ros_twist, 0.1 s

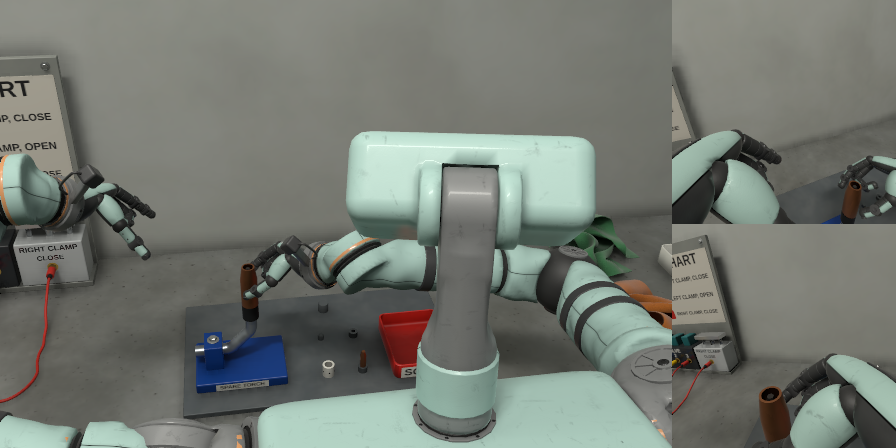R 505 154 176, 6 79 -61, 100 -7 0, 27, tips 13 12 104, 13 67 105, 5 37 62. L 465 286 301, -1 -67 -74, -100 1 1, 61, tips 13 11 103, 13 -89 104, 5 -37 62. Base. Camera -357 172 805, 84 -14 -52, -16 -99 1

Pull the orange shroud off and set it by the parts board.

right_twist: {linear: {x: 0.000, y: 0.000, z: 0.000}, angular: {x: 0.00, y: 0.00, z: 0.00}}
right_gripper: {position: 0.024}
right_thumb: {thumb_x: 0.002, thumb_y: 0.035, thumb_z: -0.007}
right_index: {index_x: 0.000, index_y: -0.029, index_z: 0.000}
right_middle: {middle_x: 0.000, middle_y: 0.000, middle_z: 0.000}
left_twist: {linear: {x: 0.000, y: 0.000, z: 0.000}, angular: {x: 0.00, y: 0.00, z: 0.00}}
left_gripper: {position: 0.061}
left_thumb: {thumb_x: 0.000, thumb_y: 0.000, thumb_z: 0.000}
left_index: {index_x: 0.000, index_y: 0.000, index_z: 0.000}
left_middle: {middle_x: 0.000, middle_y: 0.000, middle_z: 0.000}
cmd_vel: {linear: {x: 0.000, y: 0.000}, angular: {z: 0.00}}
